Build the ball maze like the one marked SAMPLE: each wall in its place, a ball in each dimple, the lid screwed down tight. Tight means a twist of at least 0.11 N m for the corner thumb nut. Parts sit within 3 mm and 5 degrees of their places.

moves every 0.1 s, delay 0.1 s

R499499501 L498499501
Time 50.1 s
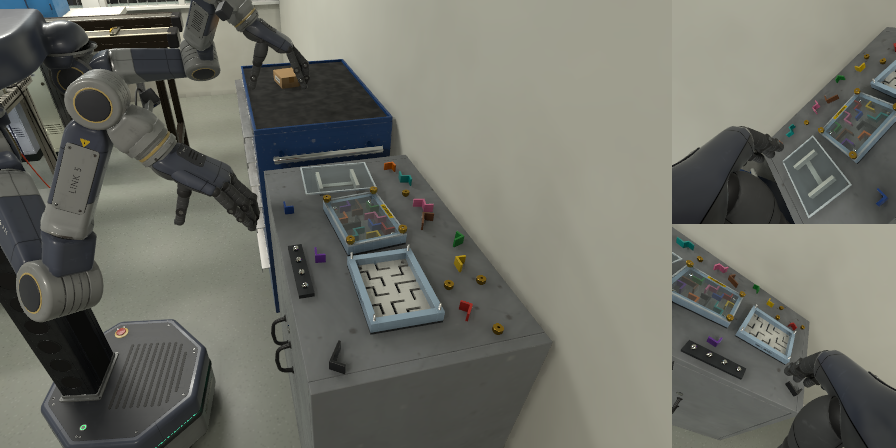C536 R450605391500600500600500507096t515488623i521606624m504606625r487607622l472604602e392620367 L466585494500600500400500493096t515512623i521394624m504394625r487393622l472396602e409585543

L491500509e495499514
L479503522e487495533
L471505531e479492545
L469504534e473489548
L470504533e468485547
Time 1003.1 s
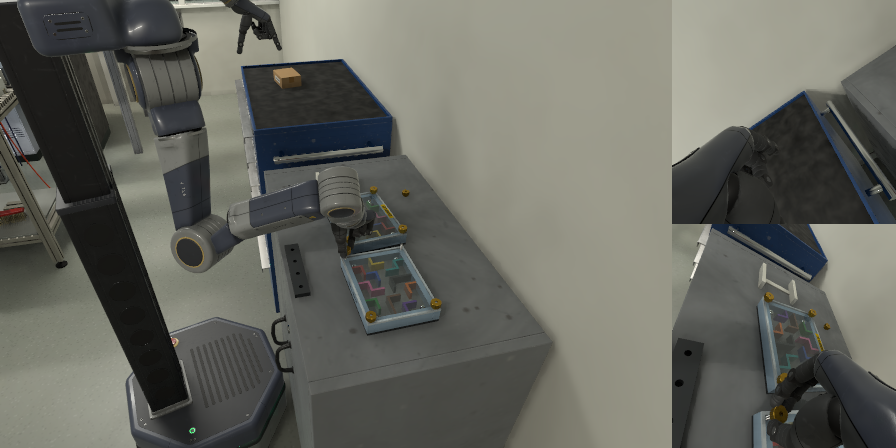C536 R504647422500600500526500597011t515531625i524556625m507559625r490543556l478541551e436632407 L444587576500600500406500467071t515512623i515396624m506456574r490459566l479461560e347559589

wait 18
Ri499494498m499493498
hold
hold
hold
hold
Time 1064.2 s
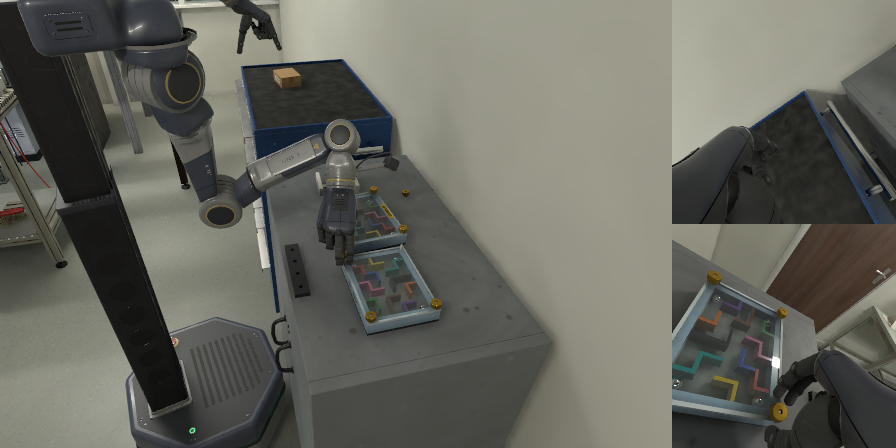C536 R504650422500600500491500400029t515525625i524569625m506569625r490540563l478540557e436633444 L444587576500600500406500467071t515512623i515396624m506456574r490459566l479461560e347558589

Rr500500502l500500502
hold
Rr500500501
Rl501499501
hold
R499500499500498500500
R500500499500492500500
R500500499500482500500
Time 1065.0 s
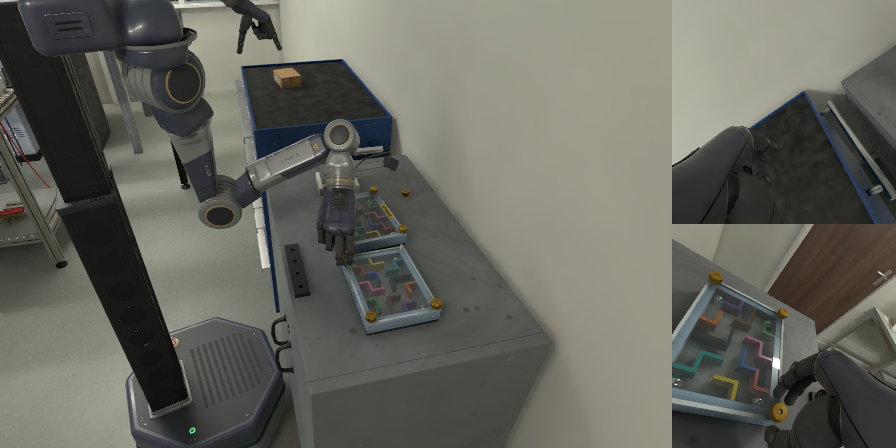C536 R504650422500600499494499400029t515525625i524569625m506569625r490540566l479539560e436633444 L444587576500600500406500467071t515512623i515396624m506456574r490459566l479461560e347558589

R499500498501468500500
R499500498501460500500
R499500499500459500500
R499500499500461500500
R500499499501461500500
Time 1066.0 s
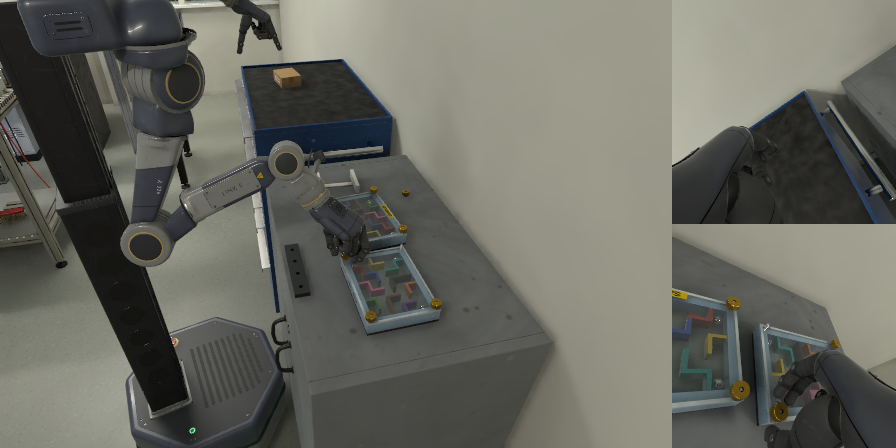C536 R504650422499600499597500476029t515525625i524569625m506569625r490540566l479539560e410631411 L444587576500600500406500467071t515512623i515396624m506456574r490459566l479461560e347559589

R500500498501461500500e498498491
R500500498501462500500
R500499499501462499500
R499500500500461499500e519499483
R499500499500461500500e522492467
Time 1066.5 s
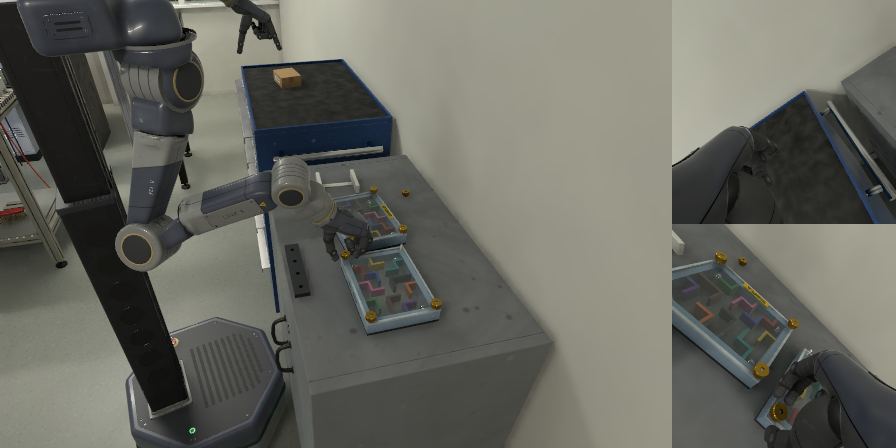C536 R504650422500600500588500547029t515525625i524569625m506569625r490540566l479539560e412630406 L444587576500600500406500467071t515512623i515396624m506456574r490459566l479461560e347558589

R499500499501461500500
R500499499501461500500
R500499499501465500500
R500499500501473499500
R499500500500483499500
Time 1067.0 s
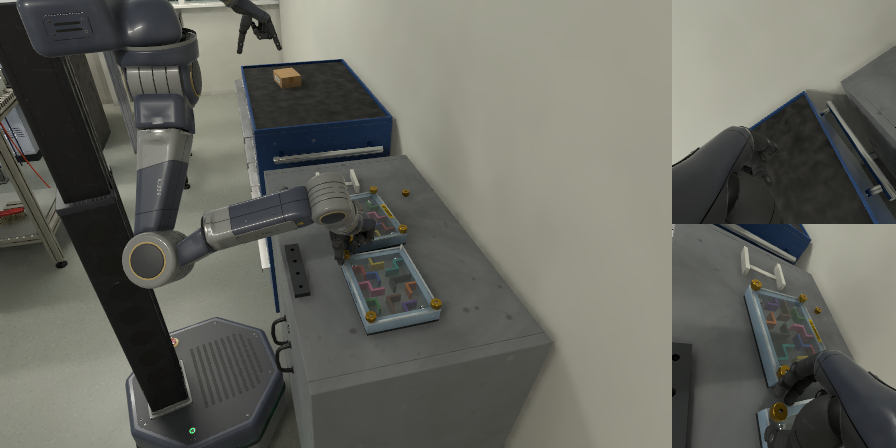C536 R504650421500600500537500593029t515525625i524569625m506569625r490540566l479539560e425622385 L445587576500600500406500467071t515512623i515396624m506456574r490459566l479461560e347559589

R498500500500492500500
hold
hold
hold
hold
hold
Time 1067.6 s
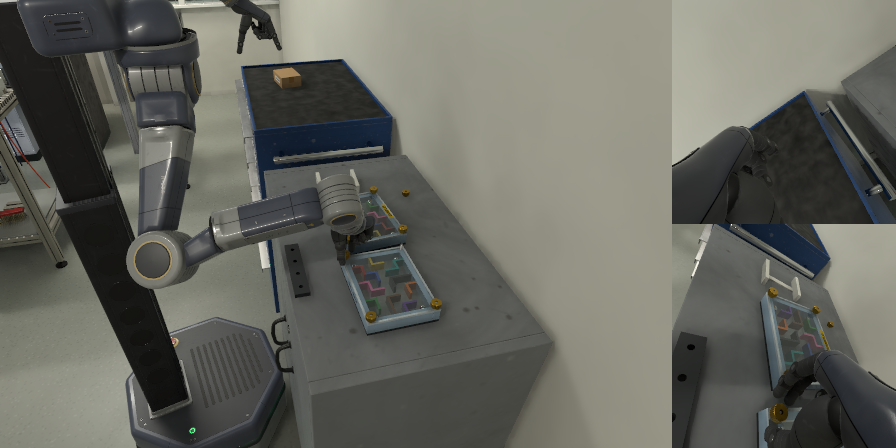C536 R504650422500600500526500597029t515525625i524569625m506569625r490540566l479539560e429619382 L444587576500600500406500467071t515512623i515396624m506456574r490459566l479461560e347559589

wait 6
Rt500506500i500495500m500495500
hold
Rt500505500i499495500m500495500
Rt500505500i499495500m500495500
Rt500505500i500495500m500495500
Rt500500499i500495500m500495500
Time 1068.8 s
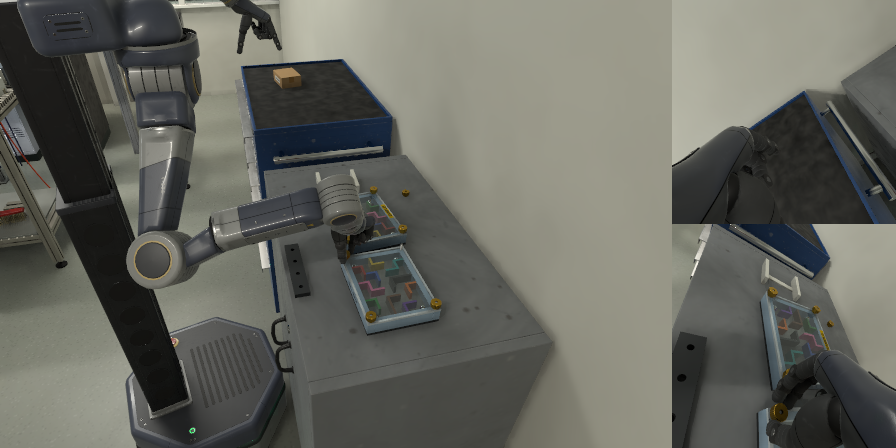C536 R504650421500600500526500597017t515531625i523562625m506563625r490540566l479539560e429619382 L444587576500600500406500467071t515512623i515396624m506456574r490459566l479461560e347559589

Rt500502499i500499499m500499499
Rt500508498i499498499m500497498r500500499l500500499
Rt501515496i499496498m500495497r500500497l500500497
Rt502517495i499494498m500494497l501500497
Ri499493498r500500497
Rm500493497r500500497l501501497
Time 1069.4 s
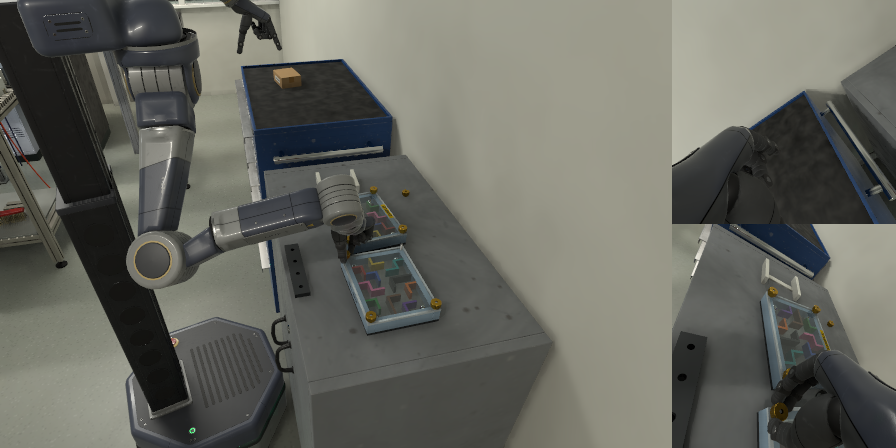C536 R504650421500600500526500597012t515533624i524560625m506560625r490540563l479539557e429619382 L444587576500600500406500467071t515512623i515396624m506456574r490459566l479461560e347559589

Rt502514496
Rr500500497l500500498
Rr500501497l500500498
hold
hold
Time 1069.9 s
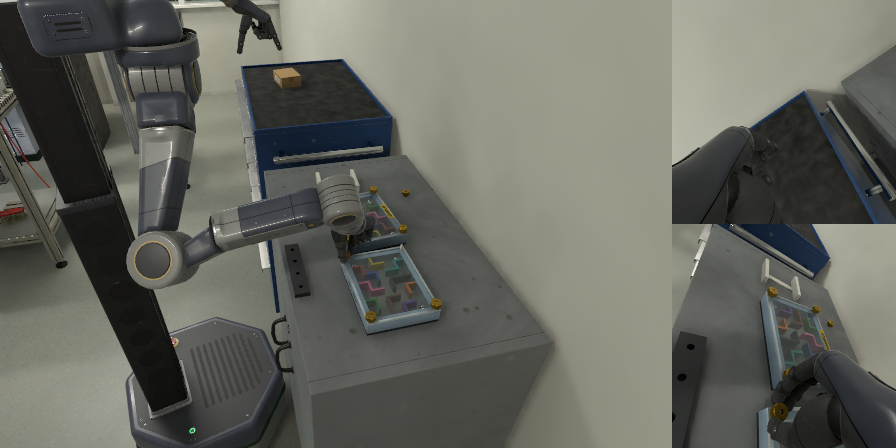C536 R504650421500600500526500597012t515533624i524559625m507560625r490541558l479540553e429619382 L444587576500600500406500467071t515512623i515396624m506456574r490459566l479461560e347558589

Rt502515495m499494498r500501498l500501498
R499499501
hold
Rr499501499l500501499
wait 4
R499499500500506500500
R499499500500512500500
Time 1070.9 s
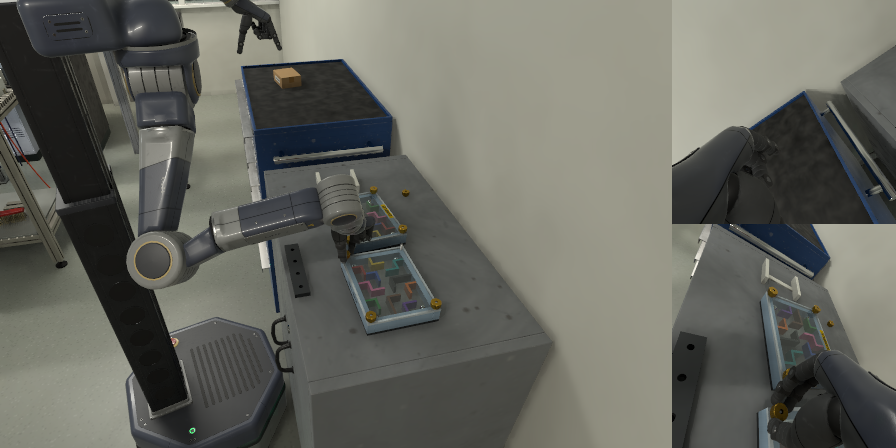C536 R504650421500600500526500597012t515533624i524559625m506560625r489542556l478541551e429619382 L445587576500600500406500467071t515512623i515396624m506456574r490459566l479461560e347558589

R498499500500518500500e484512517
R498499500500523500500
R498499501500526500500
R498500501500526500500
R499500500500526500500
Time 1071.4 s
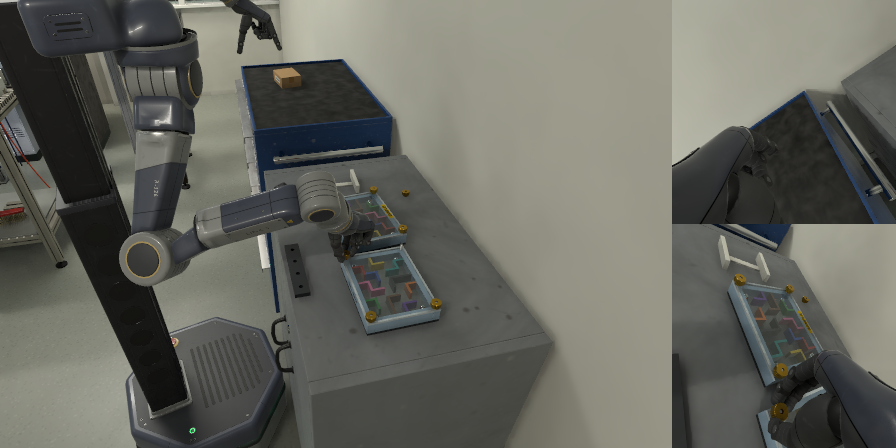C536 R504650421500600500563500578012t515533624i524559625m506560625r489542556l478541551e418627395 L445587576500600500406500467071t515512623i515396624m506456574r490459566l479461560e347558589

R499499500500526500500
R499499500500526500500
R499500500500526500500
R499499500500526500500
R499499500500525500500
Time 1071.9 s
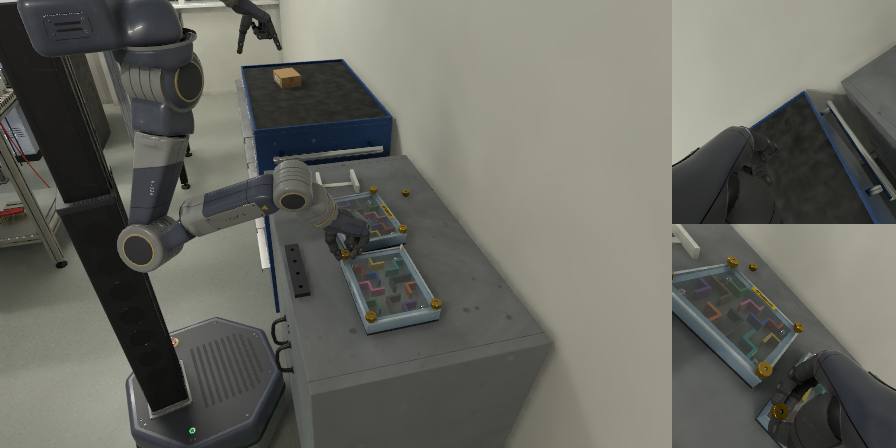C536 R504650422500600500592500539012t515533624i524560625m506560625r489542556l478541551e410630408 L444587576500600500406500467071t515512623i515396624m506456574r490459566l479461560e347558589

R499499500500525500500
R500499500499526500500
R500499500499526500500
R500499500500526500500
R500500499500526500500t504514496
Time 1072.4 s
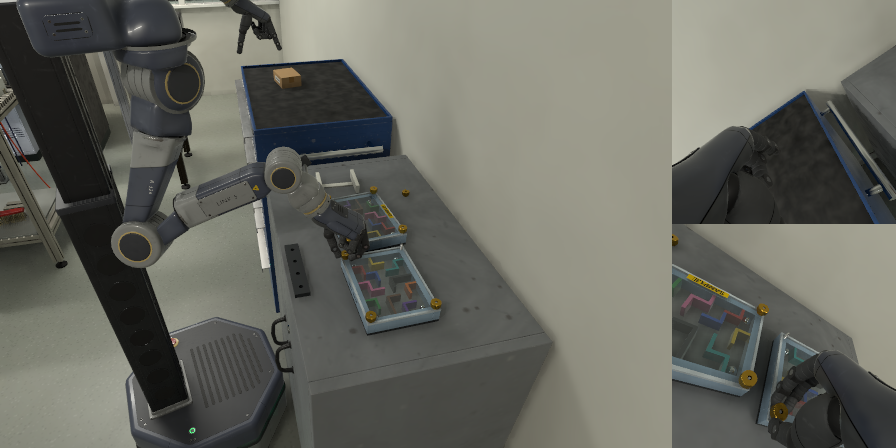C536 R504650422500600500600500496012t515533624i524560625m506560625r489542556l478541551e408630409 L444587576500600500406500467071t515512623i515396624m506456574r490459566l479461560e347558589

R499500499500526500500
R499499499500526500500
R500499499500526500500
R500500499500526500500
R499499499500526501500
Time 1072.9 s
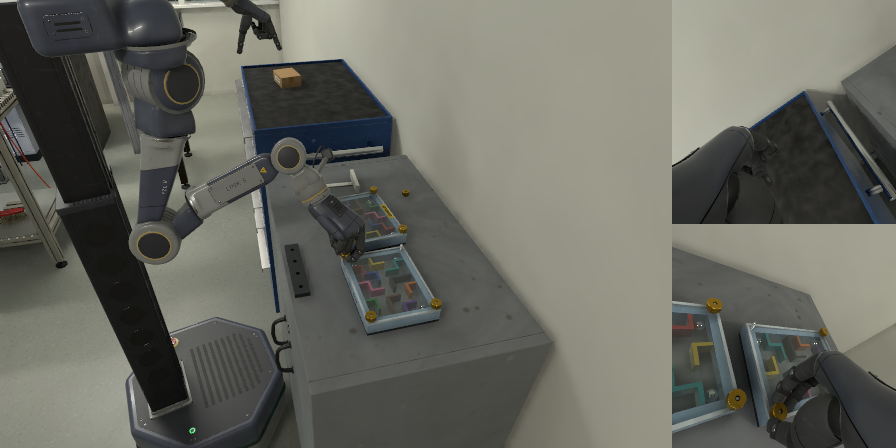C536 R504650422501600500586499449012t516533624i524560625m506560625r489542556l478541551e413633415 L444587576500600500406500467071t515512623i515396624m506456574r490459566l479461560e347559589

R499499499500526501500
R499500499500526501500t501514495i498492497
R499500498500526500500
R499500498500526500500
R499499499500526501500
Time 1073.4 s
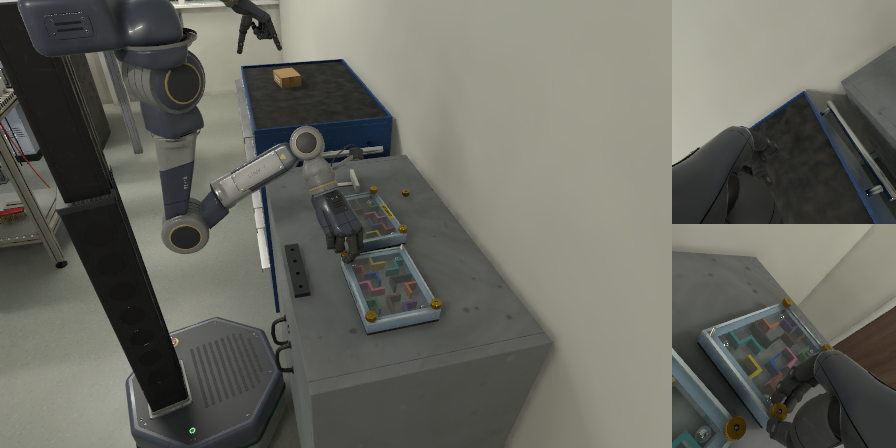C536 R504650422501600500551500414012t516533624i523560625m506559625r489542556l478541551e423635426 L444587576500600500406500467071t515512623i515396624m506456574r490459566l479461560e347559589

R499499499500525501500
R499499499500525500500
R498499498500525500500
R498500498500520500500e515495522
R499500499500514500500t500514496e510495520
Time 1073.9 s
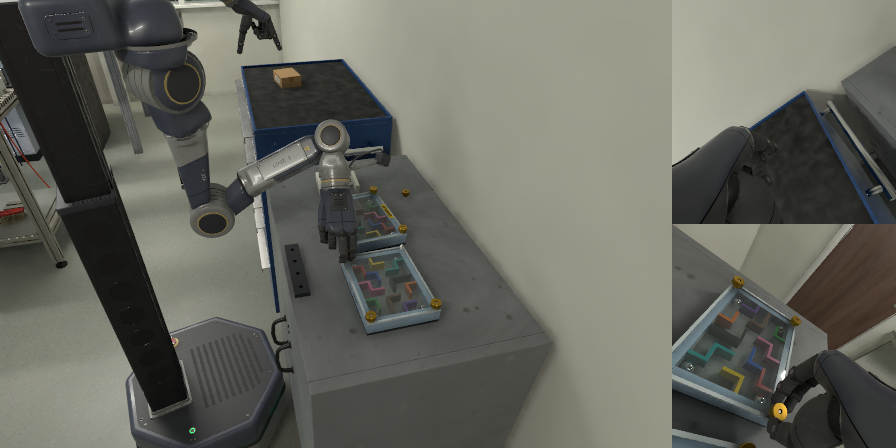C536 R504650422500600500501500400012t516533624i523560625m506559625r489542556l478541551e435634441 L444587576500600500406500467071t515512623i515396624m506456574r490459566l479461560e347559589

R499500499501508500500
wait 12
Rt500508498i499496499m500497499
Rt500501500i500499500m500499500
Rt500499500i500501500m500501500
Rt500498500i500503500m500503500
Rt500497500i500504500m500504500
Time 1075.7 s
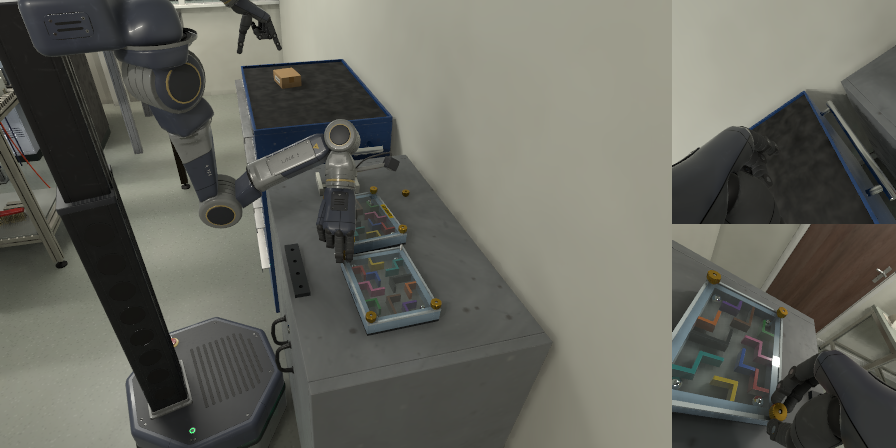C536 R504650422500600500491500400015t515531625i524561625m506560625r489542556l478541551e436633444 L444587576500600500406500467071t515512623i515396624m506456574r490459566l479461560e347559589

Rt500494500i500507500m500507500r500499502l500499501
Rm500506500r500500504l500499503
Rr500499503l501498506
Rr500499506
Rm501501500
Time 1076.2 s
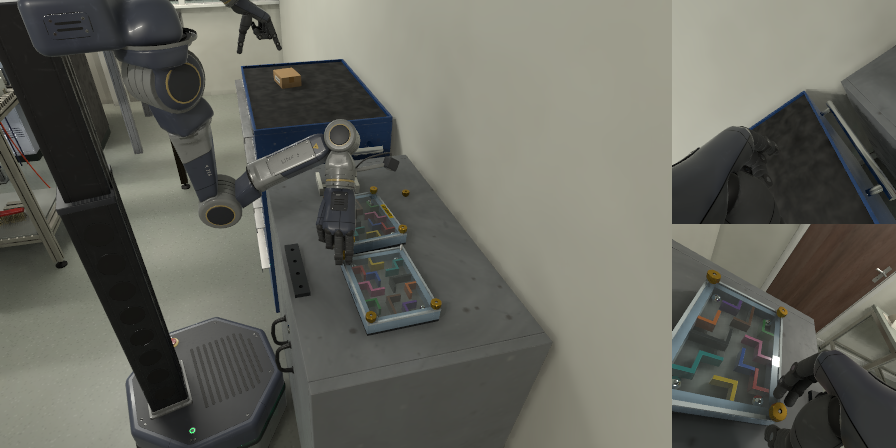C536 R504650422500600500491500400028t515525625i524569625m506568625r490541560l478539555e436633444 L444587576500600500406500467071t515512623i515396624m506456574r490459566l479461560e347559589

Rr500499505l500500503
Rr500500502l500500502
Rr500500502l500500502
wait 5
R500500498
hold
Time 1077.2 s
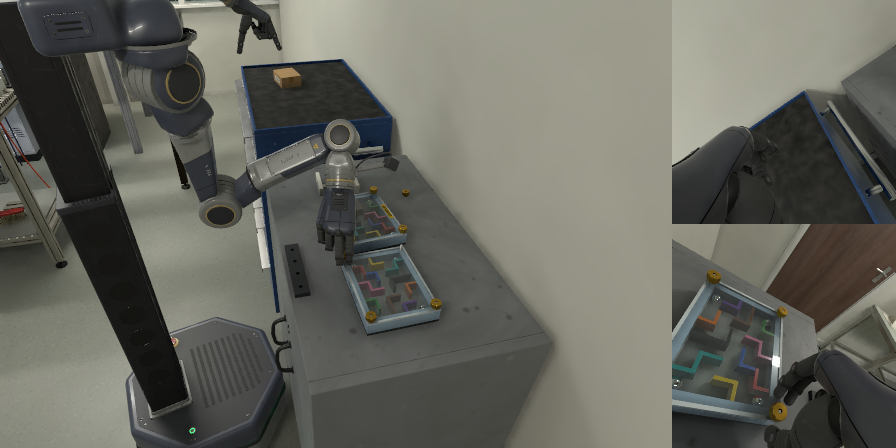C536 R504650422500600500491500400029t515525625i524569625m507569625r490540566l478539559e436633444 L444587576500600500406500467071t515512623i515396624m506456574r490459566l479461560e347559589

hold
hold
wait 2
R499500499500494500500
R499500499500486500500
R499500499500473500500
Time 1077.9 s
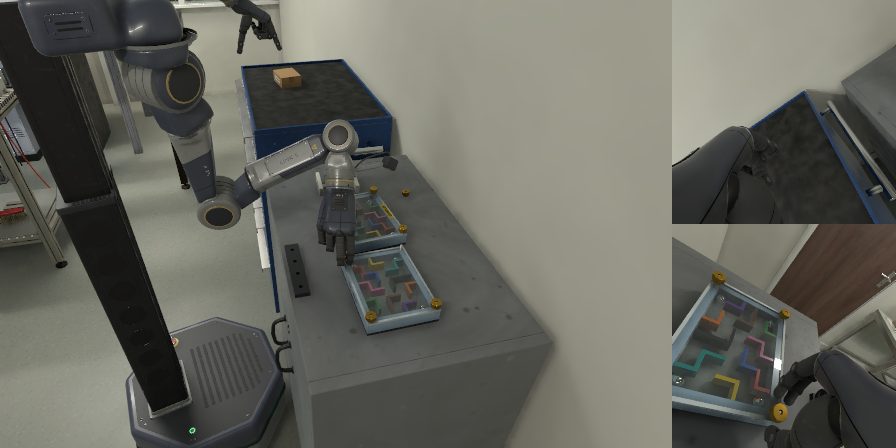C536 R504650422500600500501500400029t515525625i524569625m507569625r490540566l478539559e434634442 L444587576500600500406500467071t515512623i515396624m506456574r490459566l479461560e347559589

R499499499500462500500
R499499498500459500500
R500500499500460500500
R500500499500461500500
R500500499501462500500
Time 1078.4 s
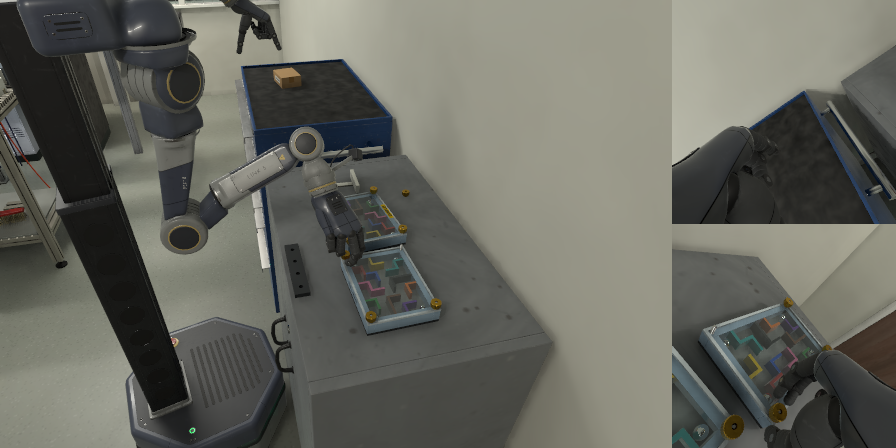C536 R504650421499600499569500427029t515525625i524569625m507569625r490540566l479539559e419634421 L444587576500600500406500467071t515512623i515396624m506456574r490459566l479461560e347559589

R500500499501462500500
R500499499501462499500e478490471
R499499499501461499500
R499500498500461499500
R500500498500462500500
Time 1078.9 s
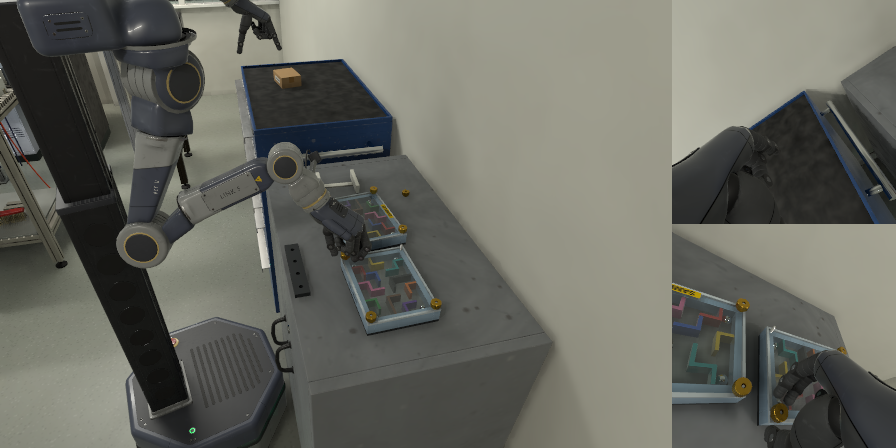C536 R504650422500600500599500485029t515525625i524569625m507569625r490540566l479539559e409630409 L444587576500600500406500467071t515512623i515396624m506456574r490459566l479461560e347558589

R500500499501462500500e504499491
R499500499501461500500e510499488
R499500499500461500500e516498483
R499500499501461500500e520494473
R499500499501461500500
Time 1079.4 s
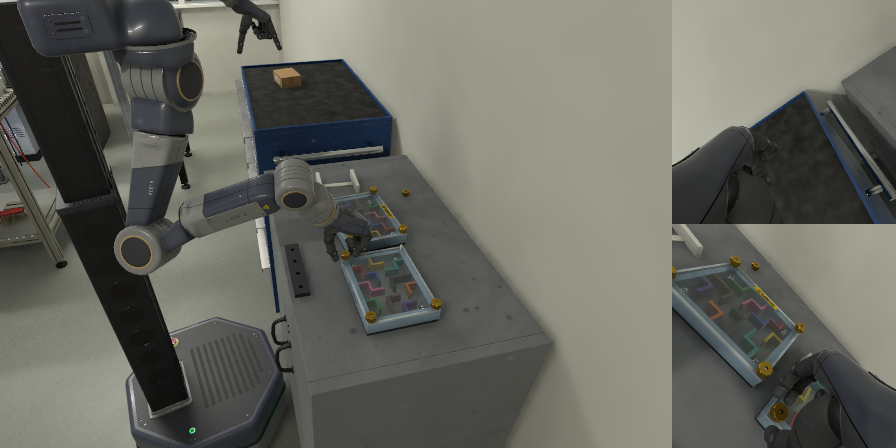C536 R504650421499600499579501562029t515525625i524569625m507569625r490540566l479539559e415628399 L444587576500600500406500467071t515512623i515396624m506456574r490459566l479461560e347559589

R500500499501461499500
R500500499501463499500
R500499499501470500500
R499499500500478500500
R498499500500489500500
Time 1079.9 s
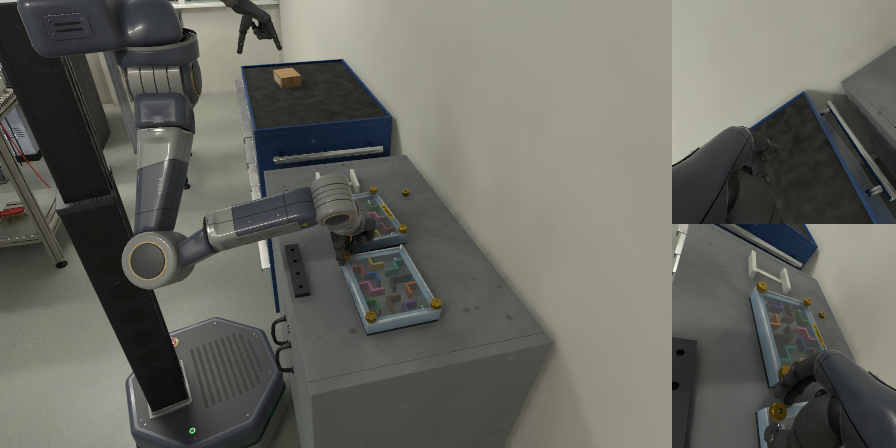C536 R504650421500600500532500595029t515525625i524569625m507569625r490540566l479539559e426620383 L445587576500600500406500467071t515512623i515396624m506456574r490459566l479461560e347559589

R498499500500497500500
hold
R499500499
hold
hold
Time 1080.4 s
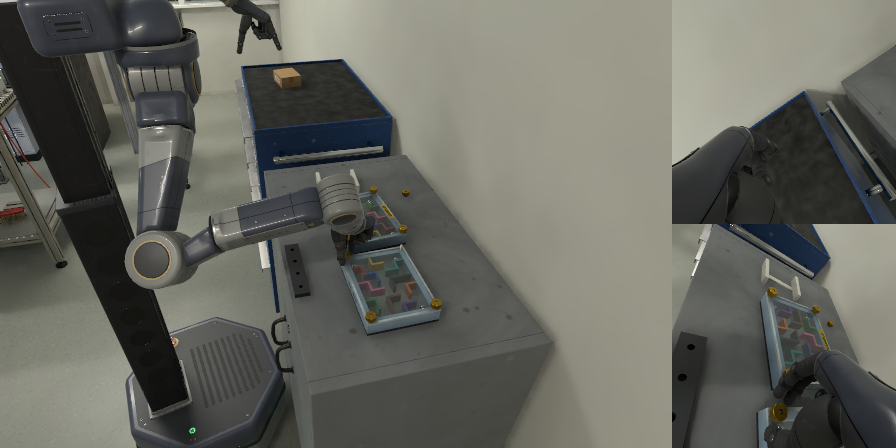C536 R504650421500600500526500597029t515525625i524569625m507569625r490540566l479539559e429619381 L444587576500600500406500467071t515512623i515396624m506456574r490459566l479461560e347559589

hold
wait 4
Rt500505500i500496500m500496500
Rt500506500i500495500m500495500
Rt500506500i500495500m500495500
Rt500505500i500495500m500495500
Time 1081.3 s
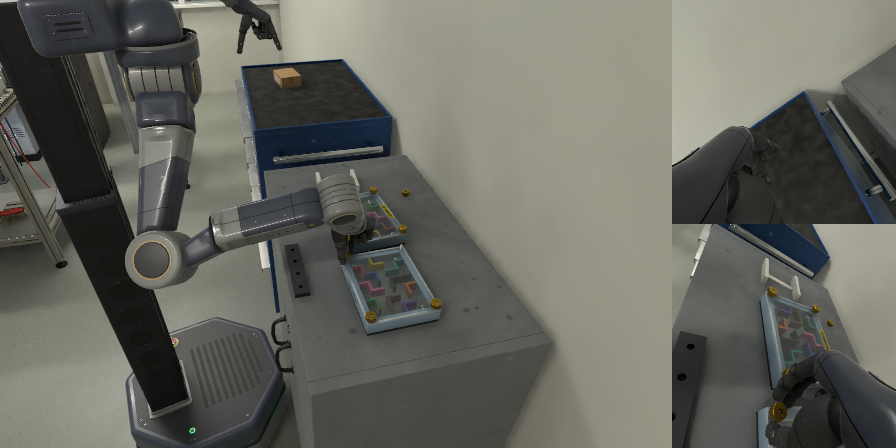C536 R504650421500600500526500597020t515529625i524565625m507565625r490540566l479539559e429619381 L444587576500600500406500467071t515512623i515396624m506456574r490459566l479461560e347559589

Rt500505500i500495500m500495500
Rt500501500i500495500m500495500
Rt500503499i500498499m500499499
Rt500509497i499496498m499497498r500500499l500500499
Rt501515495i499495498m499495497r500500497l501500497
Rt501516495i499493498m499494498
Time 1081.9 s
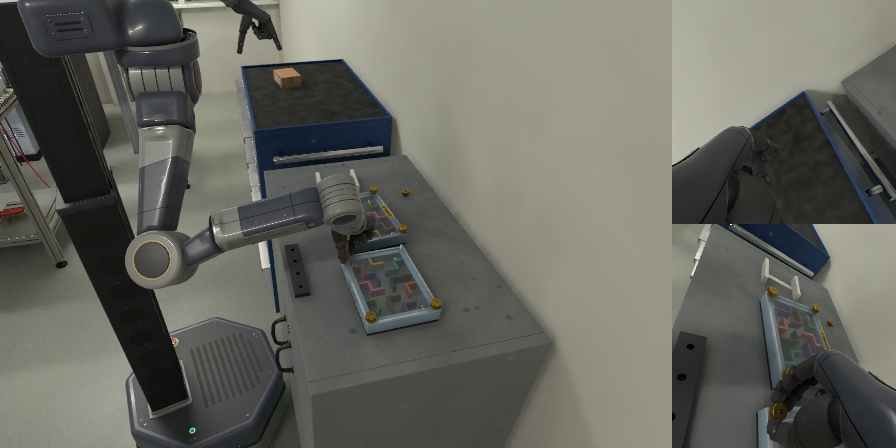C536 R504650421500600500526500597013t515532625i524561625m506561625r490540565l478539559e429619381 L444587576500600500406500467071t515512623i515396624m506456574r490459566l479461560e347559589

Rm500494498r500500497l501501497
Rr500500497l501501498
Rl500500498
R499499501r500500497l500500498
hold
R499499501i498493498r500501497l500501498
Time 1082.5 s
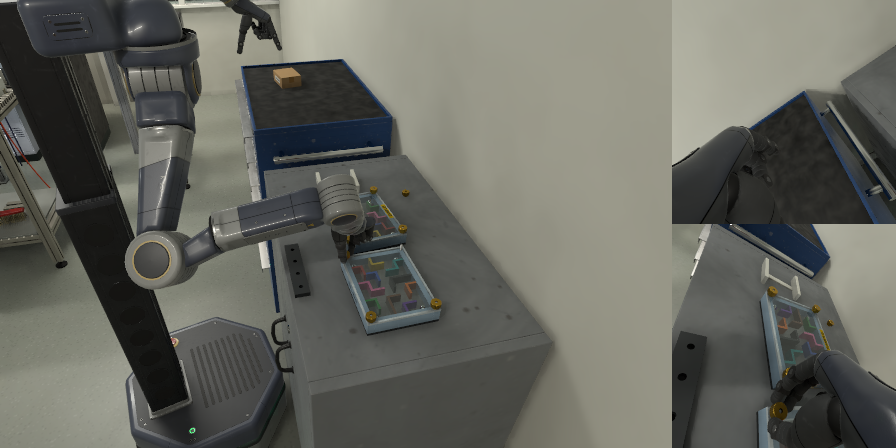C536 R504650421500600500526500596012t515533624i524560625m506560625r490540559l479540554e429619381 L445587576500600500406500467071t515512623i515396624m506456574r490459566l479461560e347559589

hold
hold
Rr500501498l500501499
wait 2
R499499501500504500500
R499499501500509500500
R499499501500516499500r500501499l500500499
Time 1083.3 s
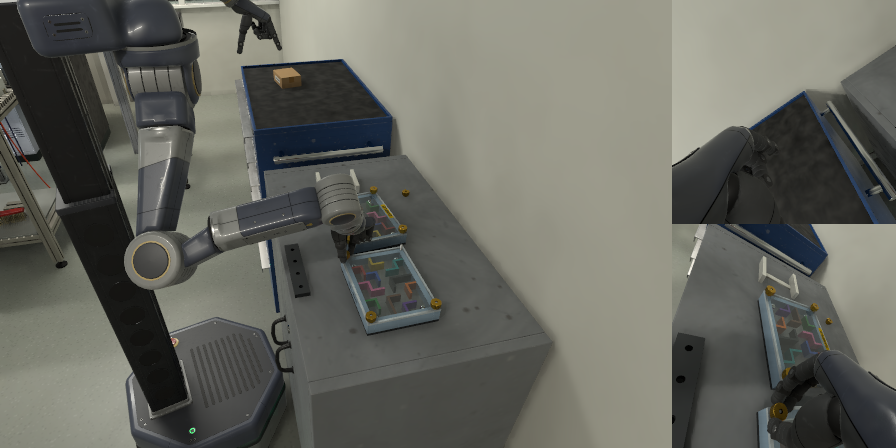C536 R504650421499600500530501595012t515533624i524560625m506560625r490542557l478541551e428619381 L445587576500600500406500467071t515512623i515396624m506456574r490459566l479461560e347559589

R499499501500522499500e480514522
R499499501500526500500
R499500501500527500500
R499499501500526500500
R500499501500526500500
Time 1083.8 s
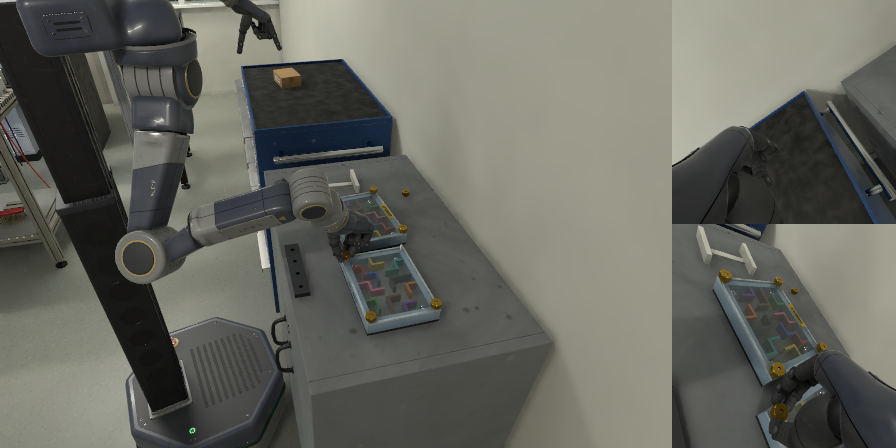C536 R504650422500600500568500574012t513533624i524560625m506560625r490543556l478541551e419625392 L444587576500600500406500467071t515512623i515396624m506456574r490459566l479461560e347558589

R500500500500526500500t504515496
R500499500500526500500
R500499500500527500500
R500499500500527499500
R500500500500526499500t505515495
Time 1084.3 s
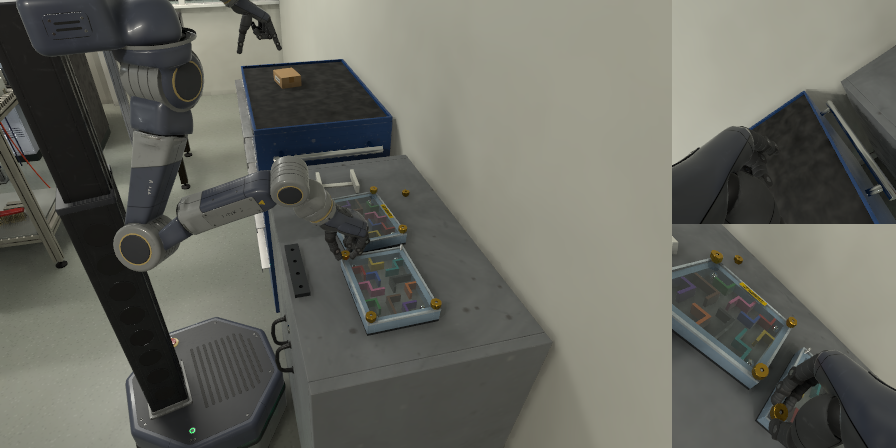C536 R504650422500600500595500533012t514533625i524559625m506560625r490543556l478541551e411630406 L444587576500600500406500467071t515512623i515396624m506456574r490459566l479461560e347558589

R500500500500526500500
R500500500500526500500
R500500500500526500500
R500500500500526500500
R500500500500526500500
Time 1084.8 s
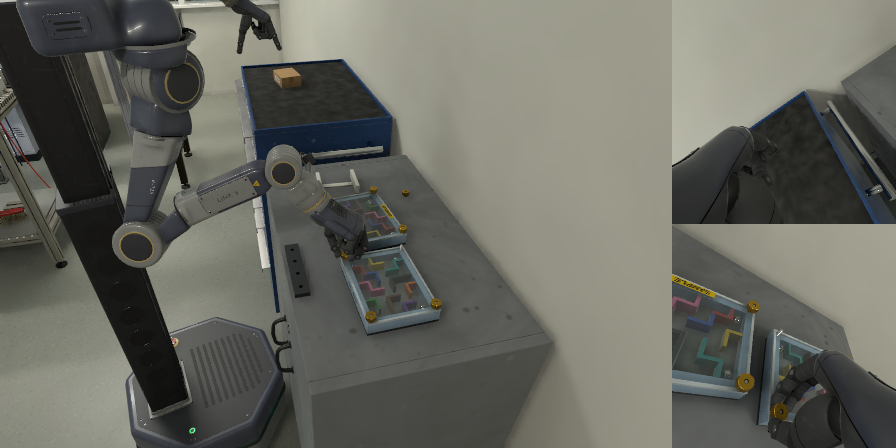C536 R504650422500600500599500484011t515533624i524560625m506560625r490543556l478541551e408630409 L444587576500600500406500467071t515512623i515396624m506456574r490459566l479461560e347558589

R500500500500526500500
R500500499500527500500
R500500499500527500500
R500499500500526500500
R500499500500526500500
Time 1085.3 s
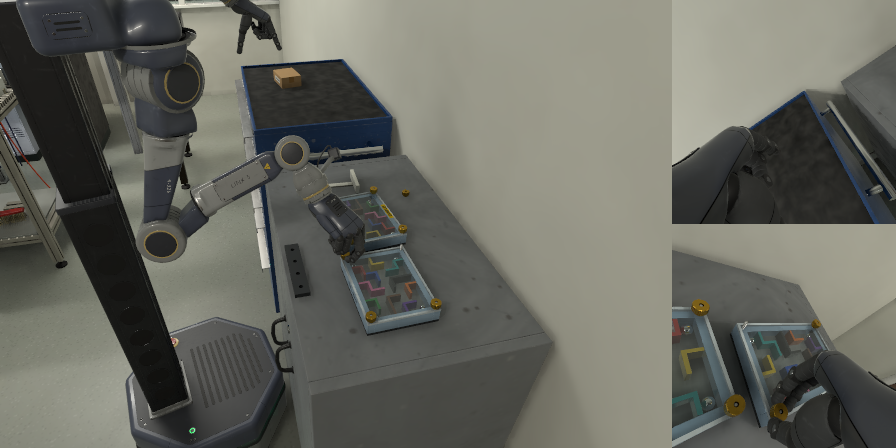C536 R504650422500600500576500435011t515533624i524560625m506560625r490543556l478541551e416634418 L444587576500600500406500467071t515512623i515396624m506456574r490459566l479461560e347558589

R500500500500526500500
R500500500500526500500
R499499499500526501500
R499500499500526501500
R499500499500527500500
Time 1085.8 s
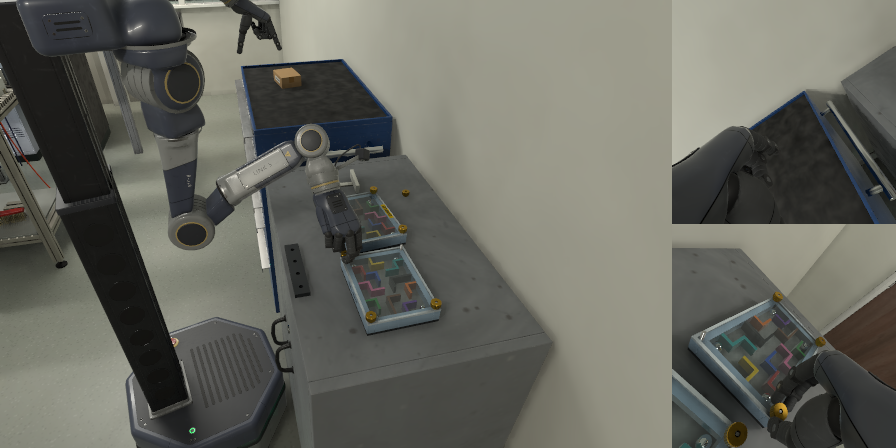C536 R504650422500600500541500409011t516534624i524560625m506560625r490543556l478541551e424635428 L444587576500600500406500467071t515512623i515396624m506456574r490459566l479461560e347558589

R499499499500527500500
R499500499500526500500e520496529
R499500499500522500500t501513496i498492497m500494497
R499500499500516501500
R499500499500509501500
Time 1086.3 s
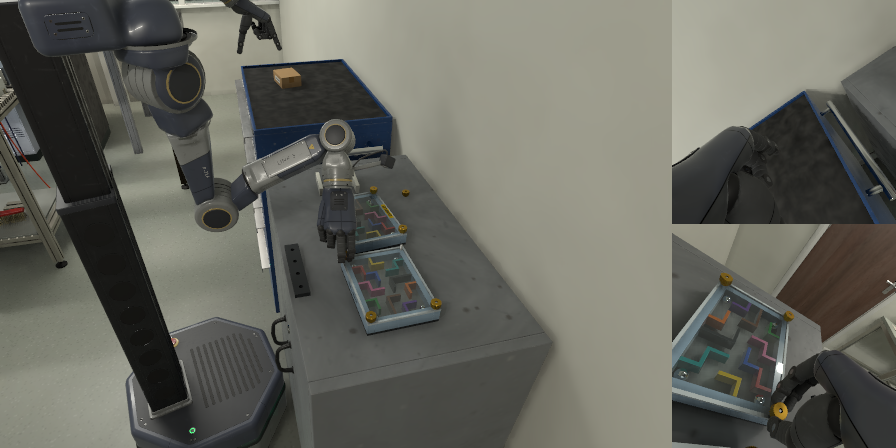C536 R504650422500600500497500400012t516534624i523561625m506560625r490543556l478541551e434634442 L444587576500600500406500467071t515512623i515396624m506456574r490459566l479461560e347559589

R499500499500504500500
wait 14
Rt500513496
hold
hold
hold
hold
hold
hold
hold
hold
hold
hold
hold
hold
hold
Rt500510497i499494498m500496498
Rt500503499i500498499m500499499
Rt500499500i500501500m500501500
Rt500498500i500502500m500502500
Rt500497500i500503500m500503500
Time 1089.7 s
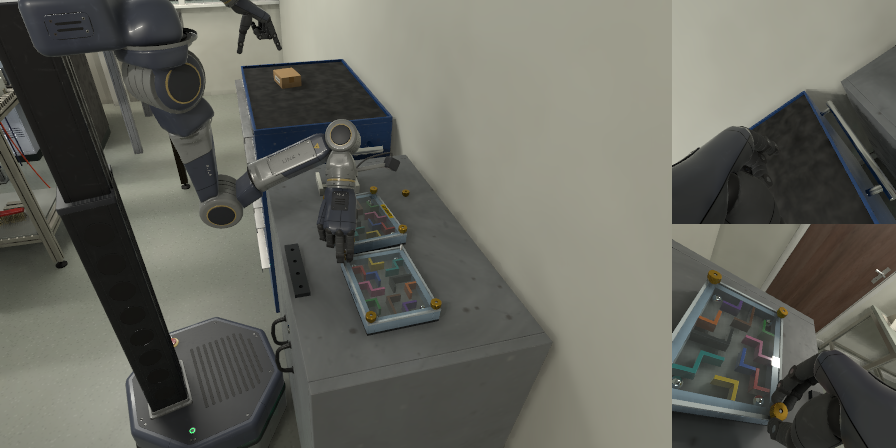C536 R504650422500600500491500400015t515532624i523562625m506562625r490543556l478541551e436633444 L444587576500600500406500467071t515512623i515396624m506456574r490459566l479461560e347559589

Rt500496500i500504500m500504500
Rt500494500i500506500m500505500r500500503l500499503
Rm500504500r500499504
Rr500498507l501498506
Rr500499504l501499503
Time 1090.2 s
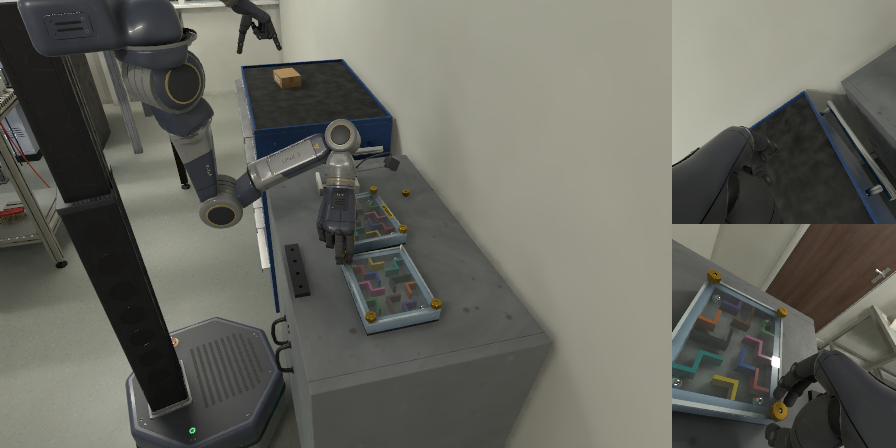C536 R504650422500600500491500400026t515526624i523568625m506567625r490542558l478541553e436633444 L444587576500600500406500467071t515512623i515396624m506456574r490459566l479461560e347559589

Rr500501504
Rr500500502l500500502
Rm500501500r500500502
hold
Rr500499501l500500502
Rr500499501
Rr500499501
R499500498
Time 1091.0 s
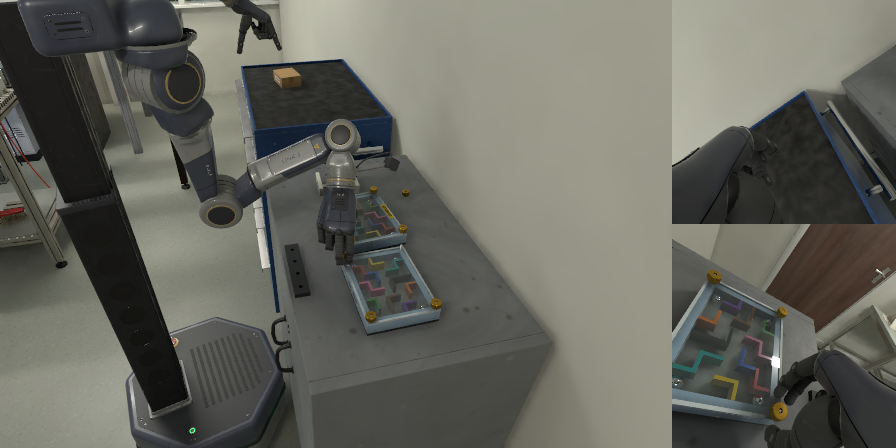C536 R504650422500600500491500400029t515525624i523569625m506569625r490540565l478539559e436633444 L444587576500600500406500467071t515512623i515396624m506456574r490459566l479461560e347559589

R499500497l501500500
hold
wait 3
R500500499500499500500
R500500499500494500500
R499500499500486500500
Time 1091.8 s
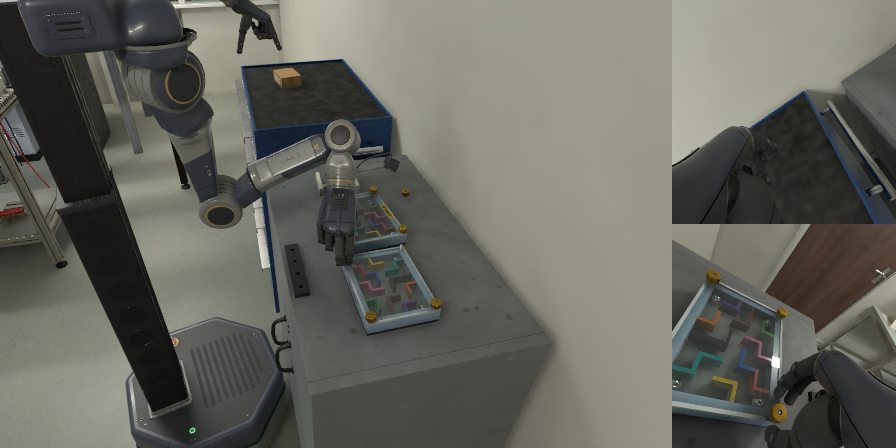C536 R504650421500600500491500400029t515525624i523569625m506569625r490540566l479539559e436633444 L444587576500600500406500467071t515512623i515396624m506456574r490459566l479461560e347559589

R499500499501471500500
R500499499501457500500
R499499499500453500500
R499500499500455500500
R500500499501457500500
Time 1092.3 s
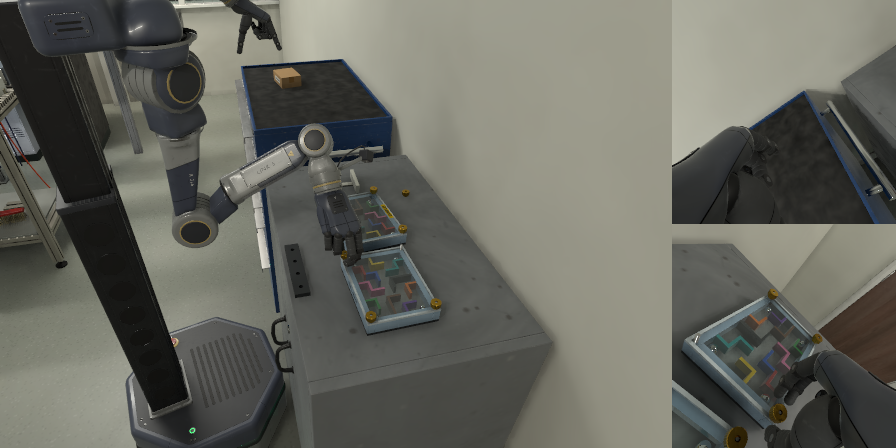C536 R504650421499600499556500417029t515525624i523569625m506569625r490540566l479539559e420635423 L444587576500600500406500467071t515512623i515396624m506456574r490459566l479461560e347559589

R500500499501457499500e472491462
R500500499501457499500e474489466
R500499499501457499500e480489475
R499499499501457499500
R499500498500457500500
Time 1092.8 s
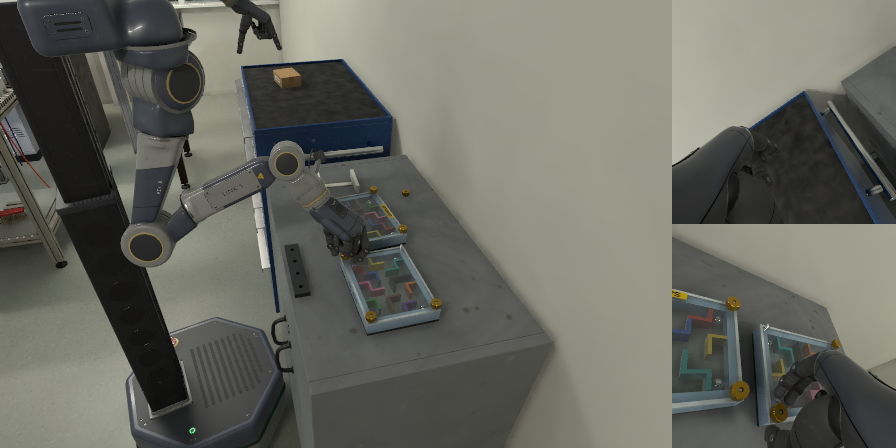C536 R504650422499600500599500485029t515525624i523569625m506569625r490540566l479539559e408630408 L444587576500600500406500467071t515512623i515396624m506456574r490459566l479461560e347559589

R500500498500457500500e507500493
R500500499501457500500e515500490
R499501499501457500500e520497479
R499500499501457500500e523490464
R500499499501457499500e527483455
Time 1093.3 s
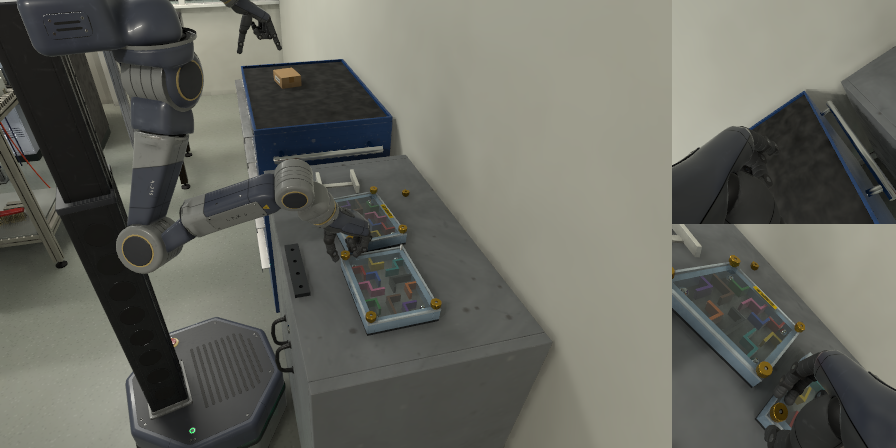C536 R504651421499600499578501562029t515525624i523569625m506569625r490540566l479539559e417628397 L444587576500600500406500467071t515512623i515396624m506456574r490459566l479461560e347559589

R500499499501458499500e530479457
R500499499501466500500
R500499500501476500500
R499500500501487499500
R498500500
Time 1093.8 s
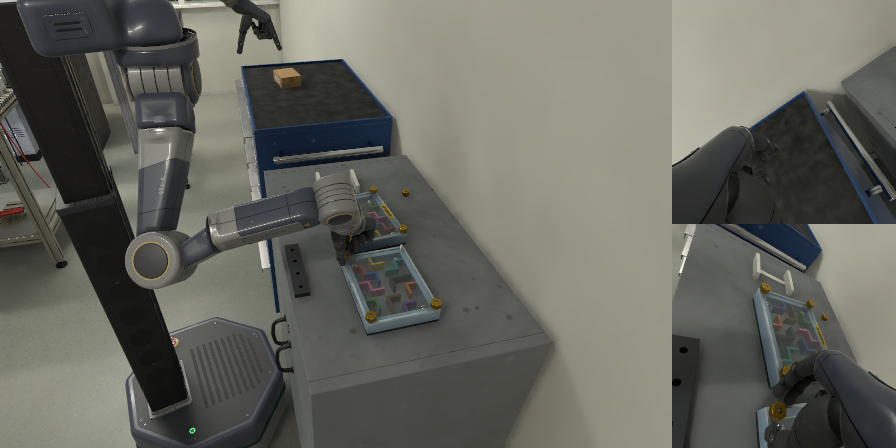C536 R505650421500600500527500596029t515525624i523569625m506569625r490540566l479539559e429619382 L445587576500600500406500467071t515512623i515396624m506456574r490459566l479461560e347558589

hold
hold
hold
hold
hold
hold
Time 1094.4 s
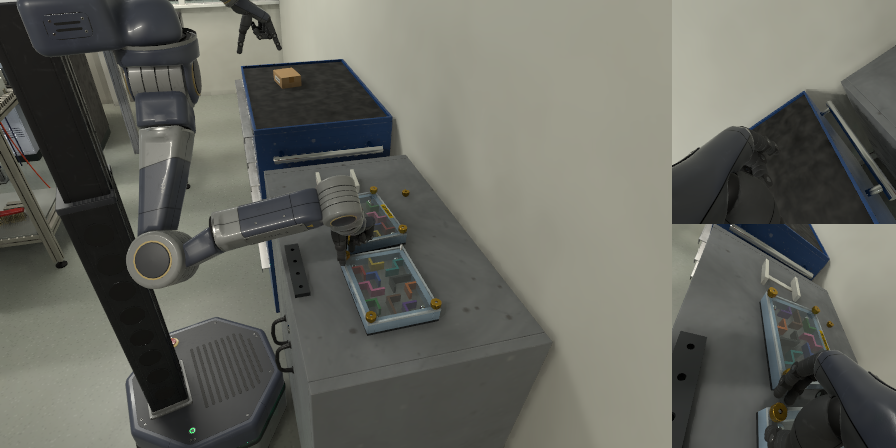C536 R504650421500600500526499597029t515525624i523569625m506569625r490540566l479539559e429620382 L444587576500600500406500467071t515512623i515396624m506456574r490459566l479461560e347558589

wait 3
Rt500505500i500495500m500496501
hold
Rt500505500i500495500m500495500
Rt500504500i500495500m500494500
Rt500504500i500495500m500494500
